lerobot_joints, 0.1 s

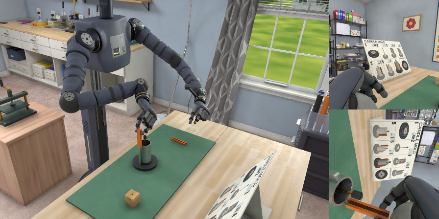R joints 37 49 -52 117 -5 -105 21, 510 -376 201, -3 -82 -58, 100 -2 -2, 5, tips 17 33 124, 16 60 125, 7 45 64, -10 42 57, -22 42 52. L joints 54 18 -77 57 -19 27 115, 623 -70 129, -9 -80 -59, -77 43 -46, 14, tips 15 -26 124, 15 -67 126, 6 -44 74, -10 -40 66, -21 -39 60. Torso joints 871. Base. Camera 1048 -1184 814, -41 78 -47, 88 48 3
{"right_j1.pos": 36.6, "right_j2.pos": 48.9, "right_j3.pos": -52.1, "right_j4.pos": 116.8, "right_j5.pos": -4.6, "right_j6.pos": -105.4, "right_j7.pos": 21.0, "right_grip.pos": 5, "right_thumb_x.pos": 16.6, "right_thumb_y.pos": 32.8, "right_thumb_z.pos": 124.1, "right_index_x.pos": 15.7, "right_index_y.pos": 60.3, "right_index_z.pos": 125.3, "right_middle_x.pos": 6.7, "right_middle_y.pos": 44.7, "right_middle_z.pos": 64.1, "right_ring_x.pos": -10.1, "right_ring_y.pos": 42.2, "right_ring_z.pos": 56.8, "right_little_x.pos": -21.5, "right_little_y.pos": 41.8, "right_little_z.pos": 52.1, "left_j1.pos": 54.5, "left_j2.pos": 18.2, "left_j3.pos": -77.3, "left_j4.pos": 56.9, "left_j5.pos": -19.3, "left_j6.pos": 27.1, "left_j7.pos": 115.5, "left_grip.pos": 15, "left_thumb_x.pos": 14.9, "left_thumb_y.pos": -26.3, "left_thumb_z.pos": 124.4, "left_index_x.pos": 15.4, "left_index_y.pos": -67.0, "left_index_z.pos": 125.5, "left_middle_x.pos": 6.2, "left_middle_y.pos": -43.7, "left_middle_z.pos": 74.5, "left_ring_x.pos": -9.8, "left_ring_y.pos": -40.1, "left_ring_z.pos": 65.8, "left_little_x.pos": -21.5, "left_little_y.pos": -38.9, "left_little_z.pos": 59.6, "t1.pos": 871.1, "forward.pos": 0.0, "left.pos": 0.0, "turn_left.pos": 0.0}

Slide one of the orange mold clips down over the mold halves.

{"right_j1.pos": 36.7, "right_j2.pos": 48.7, "right_j3.pos": -52.1, "right_j4.pos": 117.0, "right_j5.pos": -4.7, "right_j6.pos": -105.8, "right_j7.pos": 20.9, "right_grip.pos": 0, "right_thumb_x.pos": 17.7, "right_thumb_y.pos": 38.7, "right_thumb_z.pos": 122.5, "right_index_x.pos": 16.6, "right_index_y.pos": 53.5, "right_index_z.pos": 123.6, "right_middle_x.pos": 6.6, "right_middle_y.pos": 45.5, "right_middle_z.pos": 63.7, "right_ring_x.pos": -10.6, "right_ring_y.pos": 41.9, "right_ring_z.pos": 57.2, "right_little_x.pos": -21.3, "right_little_y.pos": 41.2, "right_little_z.pos": 51.8, "left_j1.pos": 54.5, "left_j2.pos": 18.3, "left_j3.pos": -77.3, "left_j4.pos": 56.9, "left_j5.pos": -19.3, "left_j6.pos": 27.0, "left_j7.pos": 115.5, "left_grip.pos": 15, "left_thumb_x.pos": 14.8, "left_thumb_y.pos": -25.9, "left_thumb_z.pos": 124.6, "left_index_x.pos": 14.9, "left_index_y.pos": -67.1, "left_index_z.pos": 125.7, "left_middle_x.pos": 6.1, "left_middle_y.pos": -43.6, "left_middle_z.pos": 74.7, "left_ring_x.pos": -9.9, "left_ring_y.pos": -40.1, "left_ring_z.pos": 65.9, "left_little_x.pos": -21.0, "left_little_y.pos": -38.9, "left_little_z.pos": 58.7, "t1.pos": 871.1, "forward.pos": 0.2, "left.pos": 0.0, "turn_left.pos": 0.0}
